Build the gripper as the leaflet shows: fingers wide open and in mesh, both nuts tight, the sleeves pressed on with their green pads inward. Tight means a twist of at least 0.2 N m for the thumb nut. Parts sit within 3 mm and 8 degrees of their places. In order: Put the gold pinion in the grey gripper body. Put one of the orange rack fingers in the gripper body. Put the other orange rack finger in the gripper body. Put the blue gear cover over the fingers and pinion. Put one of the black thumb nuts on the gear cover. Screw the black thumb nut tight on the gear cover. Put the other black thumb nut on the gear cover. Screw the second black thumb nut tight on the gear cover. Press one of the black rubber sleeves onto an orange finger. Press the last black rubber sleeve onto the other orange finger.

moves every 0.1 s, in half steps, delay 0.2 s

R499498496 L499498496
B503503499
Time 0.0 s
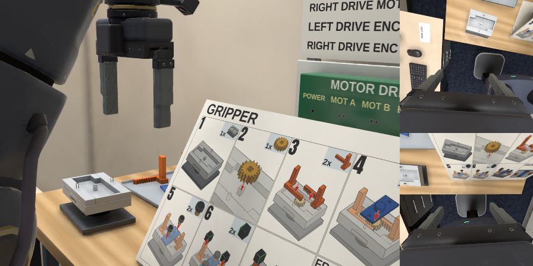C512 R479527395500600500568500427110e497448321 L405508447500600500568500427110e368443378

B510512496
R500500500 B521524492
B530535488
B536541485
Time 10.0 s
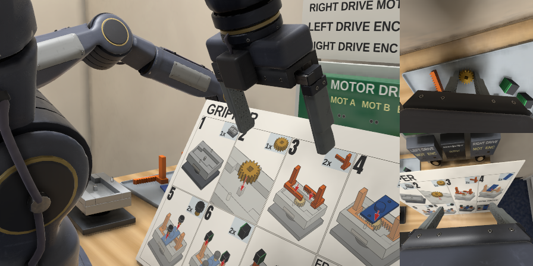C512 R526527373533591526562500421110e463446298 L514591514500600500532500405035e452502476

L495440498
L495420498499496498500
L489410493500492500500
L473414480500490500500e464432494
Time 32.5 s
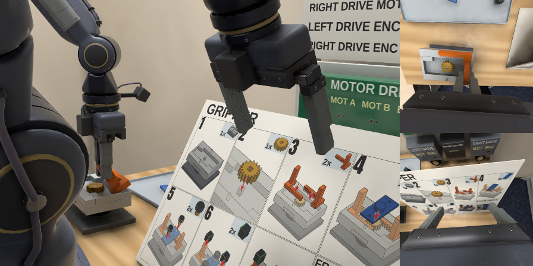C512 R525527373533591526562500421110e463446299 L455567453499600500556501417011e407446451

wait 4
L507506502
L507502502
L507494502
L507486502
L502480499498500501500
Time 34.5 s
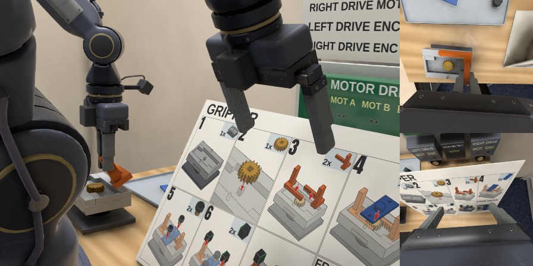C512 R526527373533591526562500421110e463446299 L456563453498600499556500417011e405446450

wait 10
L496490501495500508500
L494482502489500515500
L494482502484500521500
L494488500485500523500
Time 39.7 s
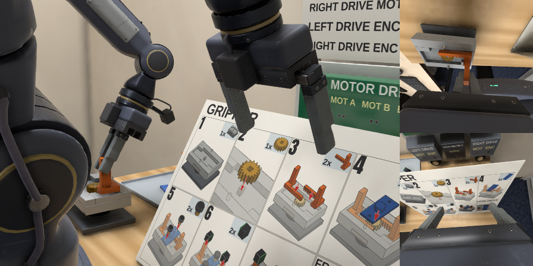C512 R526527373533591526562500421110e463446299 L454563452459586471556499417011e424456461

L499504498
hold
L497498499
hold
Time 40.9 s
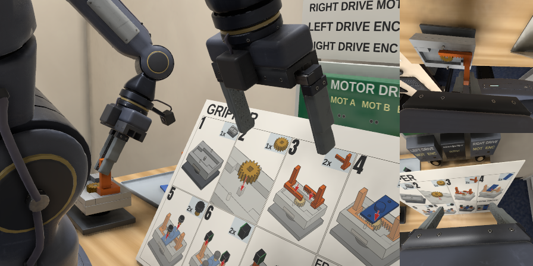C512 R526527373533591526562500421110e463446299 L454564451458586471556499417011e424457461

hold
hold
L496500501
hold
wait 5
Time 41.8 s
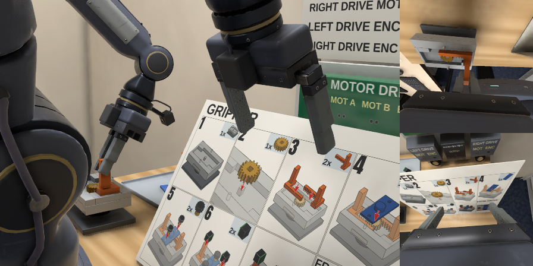C512 R526527373533591526562500421110e463446299 L454564452458586471556499417011e424457461

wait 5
L498500501
L498502501
hold
L499502498
L499504498
L499504498
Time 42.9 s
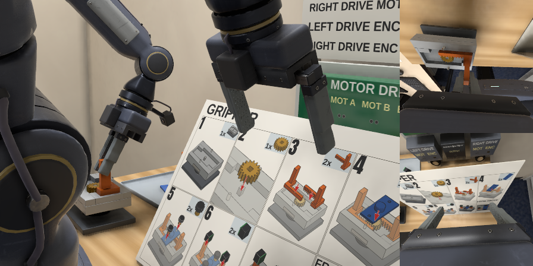C512 R526527373533591526562500421110e463446299 L454564452458586472556499417011e424457461

L497504499
L497504499
L498504501
L498504501
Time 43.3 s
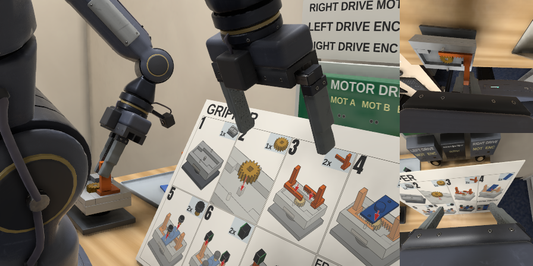C512 R526527373533591526562500421110e463446299 L454565452459586472556499417011e425457461

L499504498
hold
L499502496
L497504499
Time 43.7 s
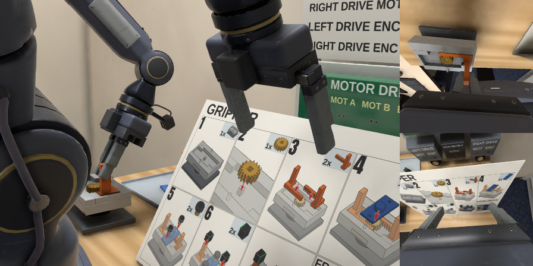C512 R526527373533591526562500421110e463446299 L454566452458586471556499417011e426458462

L497506499
hold
L497498499500500500500
hold
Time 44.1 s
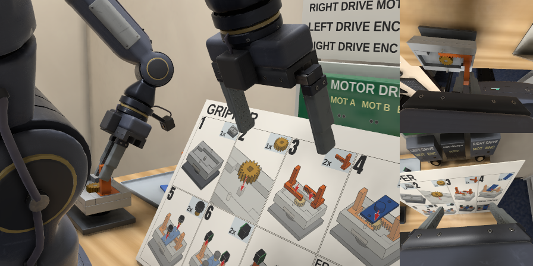C512 R526527373533591526562500421110e463446299 L454567452458587472556500417011e426458462

hold
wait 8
L499500498498500501517
hold
hold
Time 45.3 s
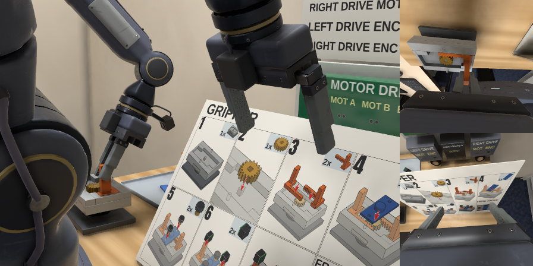C512 R526527373533591526562500421110e463446299 L454567452459587472556500417011e426458461

hold
hold
hold
L498492501
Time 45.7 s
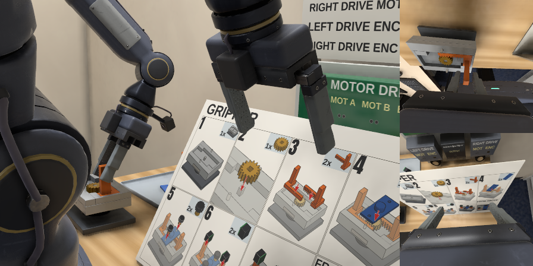C512 R526527373533591526562500421110e463446299 L454567451458586471556499417028e426458462

L499484503
L501476502
L500470500
L499462498
L500454500502498499500
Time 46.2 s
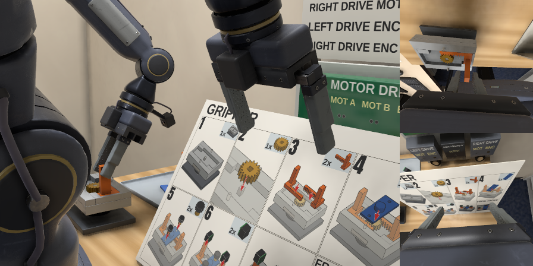C512 R526527373533591526562500421110e463446299 L454564452458586471556499417028e425457461

L503448503504492499500
L507446508506484498504
L515454524508476499500
L522464541510470498500
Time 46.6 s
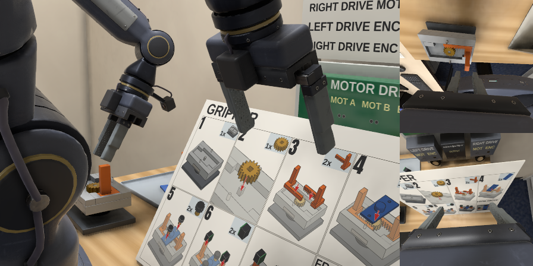C512 R526527373533591526562500421110e463446299 L454555452459587472557500418028e420453458

L526484552512468498500
L527498556512468498500
L526506558512466498500
L526508558512466498500
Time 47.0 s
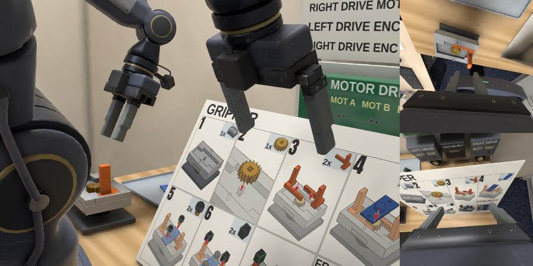C512 R526527373533591526562500421110e463446299 L459548459466589470572504431032e417452457

L526508558514466497500
L527506556514468497500
L528508558514468497500
L528510558512468498500
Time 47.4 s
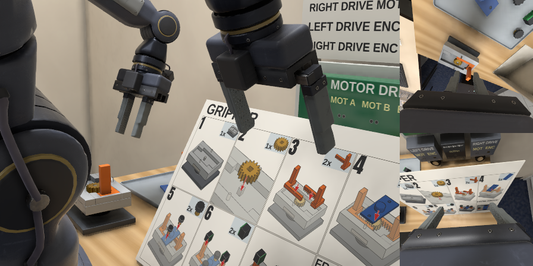C512 R526527373533591526562500421110e463446299 L465550472474592471586508450032e420454459

L529510560512466498500
L531506561514466497500
L532504563514466497500
L531504561514468497504
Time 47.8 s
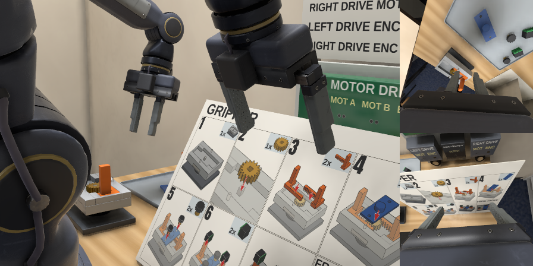C512 R526527373533591526562500421110e463446299 L471552484482595474596510472032e424457462

L527504560514468497500
L524504559514468497500
L524506559512468498500
L527508560512468498500
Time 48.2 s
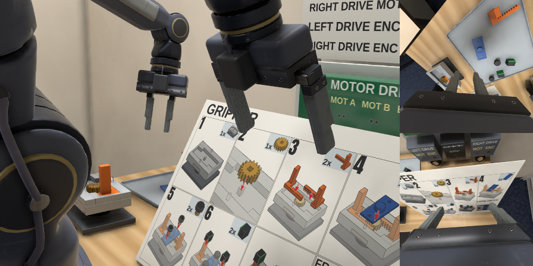C512 R526527373533591526562500421110e463446299 L477553497489597480599510497032e428461465

L529510560514466497500
L528510558513466495500
L528514558513468495500
L526522557514468497503
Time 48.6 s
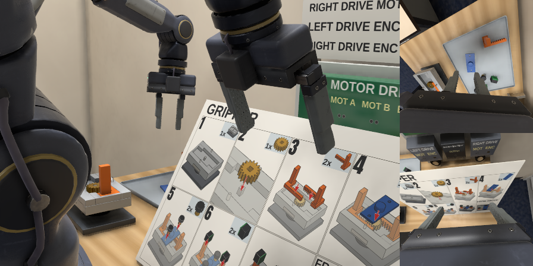C512 R526527373533591526562500421110e463446299 L483555509495599486597508521036e433467468

L523532551512468498500
L517540540512472498500
L513542534510474498500
L507538525508480499503
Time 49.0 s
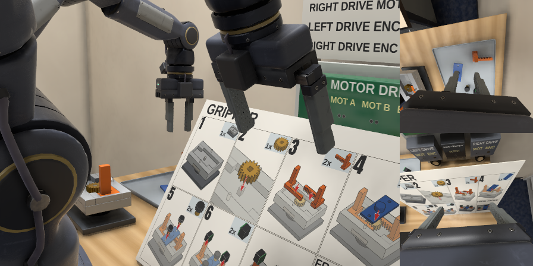C512 R526527373533591526562500421110e463446299 L488559521499600494590504543036e439474471

L504534518506488498496
L504530511
L505520507
L504514505500500500506
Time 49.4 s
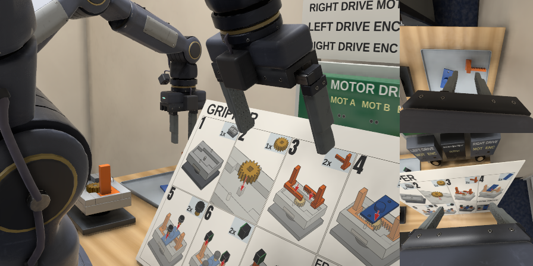C512 R526527373533591526562500421110e463446298 L491568527500600500583500556040e442480472

hold
L500502500
hold
hold
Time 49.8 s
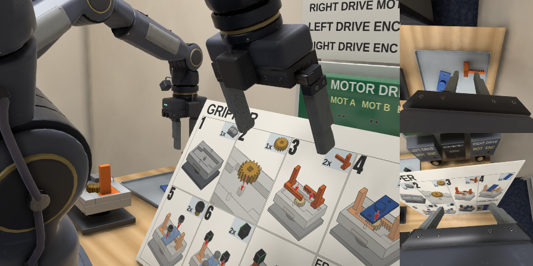C512 R526527373533591526562500421110e463446298 L492571528500600500583500556036e443483474

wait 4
L499496498
hold
hold
L497498499
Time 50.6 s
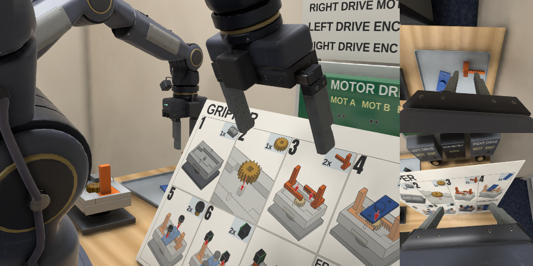C512 R526527373533591526562500421110e463446298 L492571528500600500583500556036e443483474

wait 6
L500506496502500499503
L502514493502500499497
L504524492
L502528493500500500493
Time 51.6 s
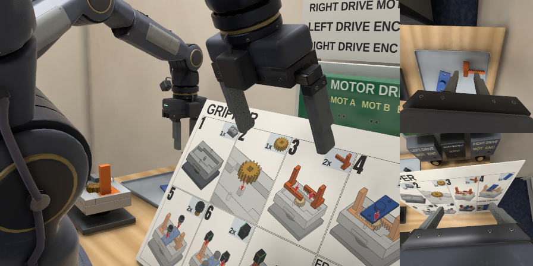C512 R526527373533591526562500421110e463446298 L492572528501600500583499556036e443482474

L500532496
L497532499500500500491
L497530499
L497522499
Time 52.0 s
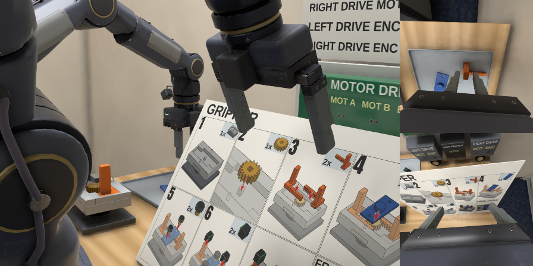C512 R526527373533591526562500421110e463446298 L492578527500600500583499556030e445484474

hold
hold
hold
L499498498500500500470
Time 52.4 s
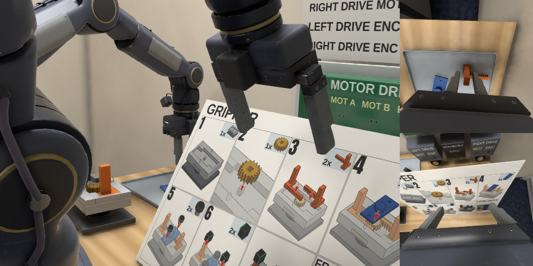C512 R526527373533591526562500421110e463446298 L492582527500600500583500556030e446487475

hold
hold
hold
hold
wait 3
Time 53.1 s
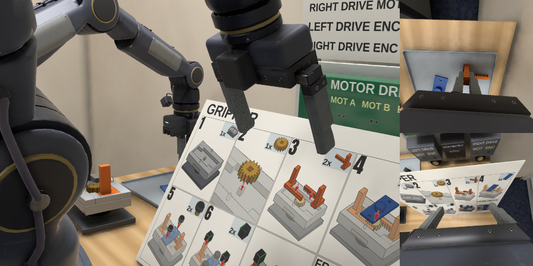C512 R526527373533591526562500421110e463446298 L492582527500600500583500556012e446487475

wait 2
L499490498
L499478498
L499470498
L497468497
L497470499
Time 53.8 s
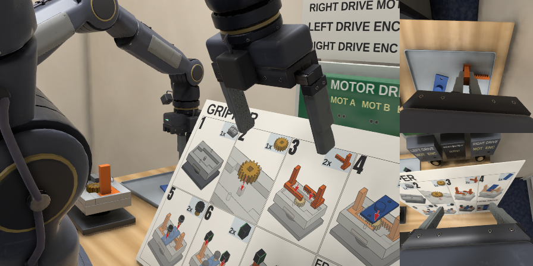C512 R526527373533591526562500421110e463446298 L492580527500600500583500556011e445486474

L497474499
L497484499
L497492499
hold
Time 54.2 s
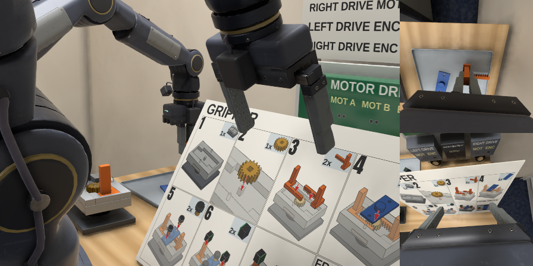C512 R526527373533591526562500421110e463446298 L492574527500600500583500556011e444483473

hold
L500492500
L499484498
L497474499500502500500
L496468495500504500500
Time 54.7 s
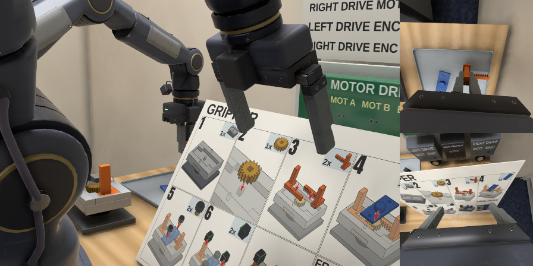C512 R526527373533591526562500421110e463446298 L492574527500600500583500556011e444483473

L496460495500512500500
L494454496500522500500
L492446495500530500500
L485442489500534500500
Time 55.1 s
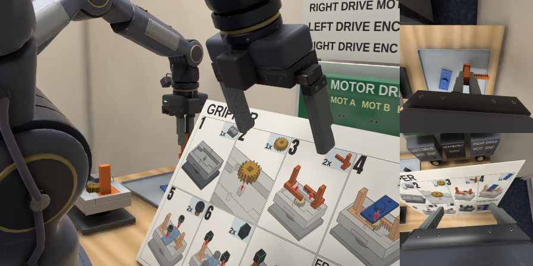C512 R526527373533591526562500421110e463446298 L492568526500600500585500553011e443479472

L479444478500536500500
L471454468500536500500
L462468461500536500500
L457482459500536500500
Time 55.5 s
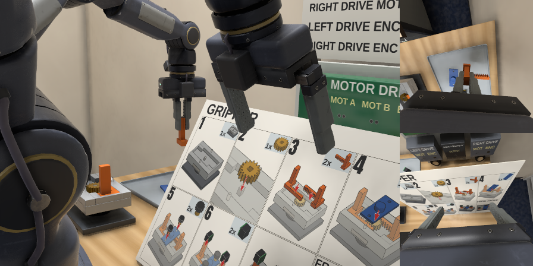C512 R526527373533591526562500421110e463446298 L489557524501600500595499533011e438473470

L454492457500536500500
L453498454498536501500e450464487
L450500453499536503500
L451500454501536502500
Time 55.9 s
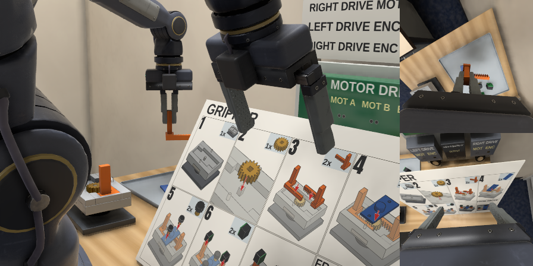C512 R526527373533591526562500421110e463446299 L481553516501600501600499507011e429463466

L453498456500536500500
L453498456500536500500
L453498456500534500500
L455498453500536500500
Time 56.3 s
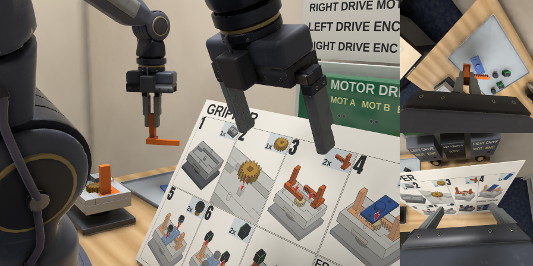C512 R526527373533591526562500421110e463446299 L471553507500600501598500481011e419456462

L455498455498536501500
L455498455498536501500
L453498456500536500500
L451498456500536500500
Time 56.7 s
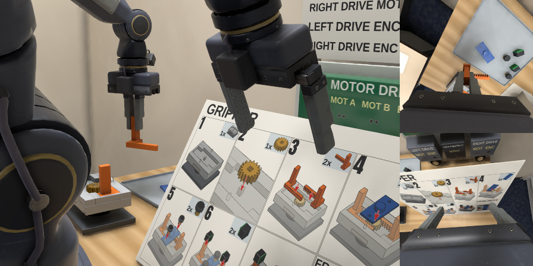C512 R526527373533591526562500421110e463446299 L462553498500600500590500457011e410451458

L453496456500536500500
L453496456500536500500
L453498456501536502500
L453502456499534503500
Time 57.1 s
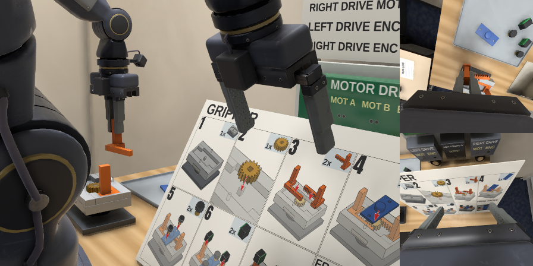C512 R526527373533591526562500421110e463446299 L453553489501600500576500435011e401447453

L459508460498526501500
L468514465500518500500
L474518476500510500500
L480520482
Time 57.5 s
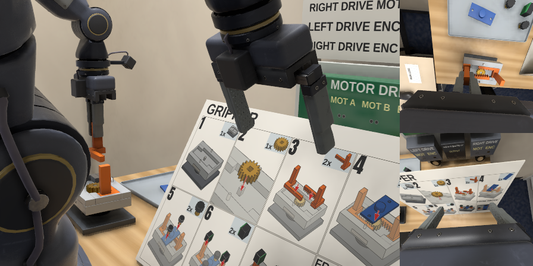C512 R526527373533591526562500421110e463446299 L444553480500600500559500419011e393445448

L483520489
L488516492
L493508494
hold
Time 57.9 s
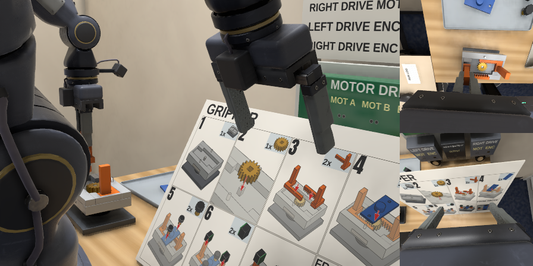C512 R526527373533591526562500421110e463446299 L440558476500600500555500417011e392444447

hold
L498498501
hold
hold
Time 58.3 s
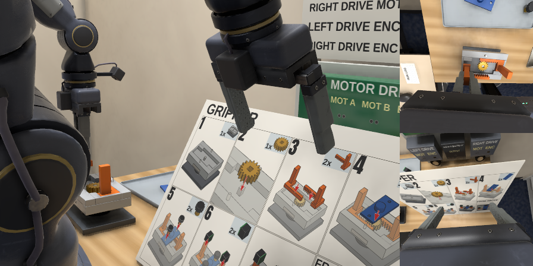C512 R526527373533591526562500421110e463446299 L439559476500600500555500417011e392444447

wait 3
L499504498
L501510497
L501516497
L503520497
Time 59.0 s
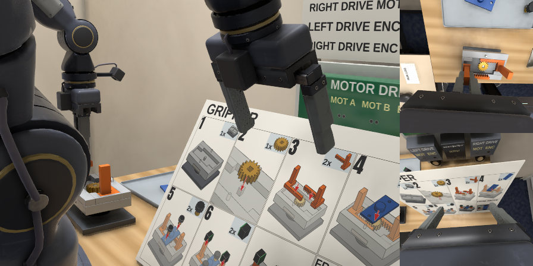C512 R525527373533591526562500421110e463446299 L439559476500600500556500417011e392445447

L501520497
L500518500
L498514501
L497510499
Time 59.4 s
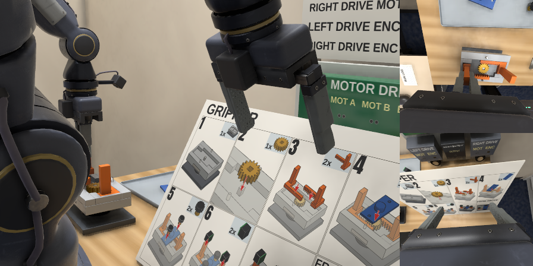C512 R526527373533591526562500421110e463446299 L440563476500600500556500417011e395445450

L499504498
L499500498
hold
hold
hold
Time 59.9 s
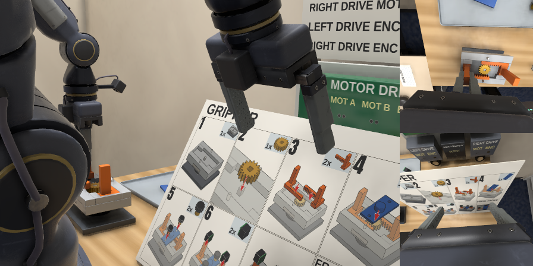C512 R526527373533591526562500421110e463446299 L440565476500600500556500417011e397446451

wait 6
L497500499
L496500500
hold
hold
L500502500
hold
L500504500
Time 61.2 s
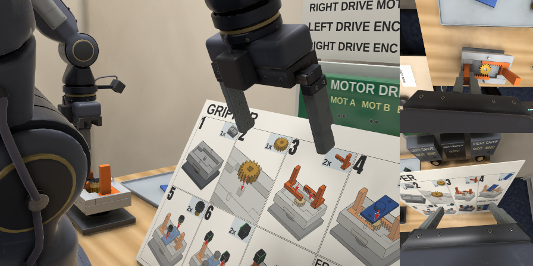C512 R526527373533591526562500421110e463446299 L439566476500600500556500417011e396446451

hold
L499504498
hold
L497504499
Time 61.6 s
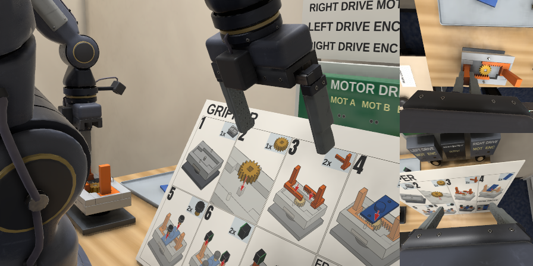C512 R526527373533591526562500421110e463446299 L439566476500600500556500417011e397446452

L497504499
L499504498
L499504498
L499504498
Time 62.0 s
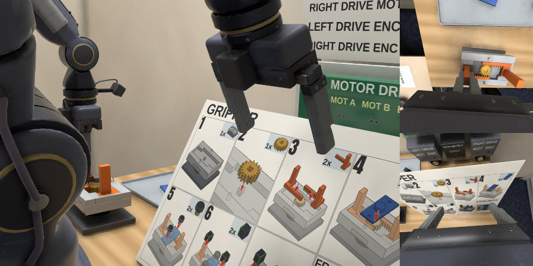C512 R526527373533591526562500421110e463446299 L439568476500600500556500417011e398447452

hold
L499502498
L499504498
L497504499
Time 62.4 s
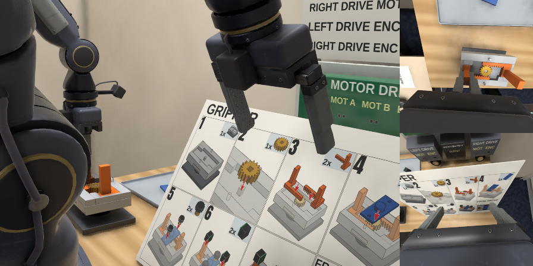C512 R526527373533591526562500421110e463446299 L439569476500600500556500417011e398447453

L499498498
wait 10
L497500499500500500515
hold
hold
hold
hold
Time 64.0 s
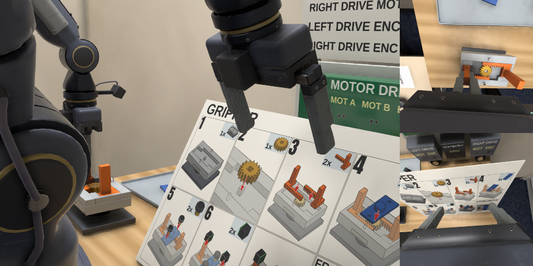C512 R526527373533591526562500421110e463446299 L439569476500600500555500417011e398447453

hold
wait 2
L500492500
L500484500
L500474500
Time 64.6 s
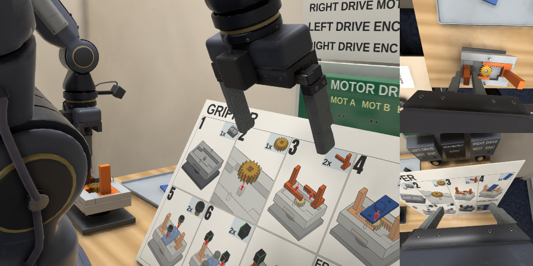C512 R526527373533591526562500421110e463446299 L439569476500600500556500417026e398447453

L500470500500500500504
L500462500
L500456500500498500500
L505450502500488500500
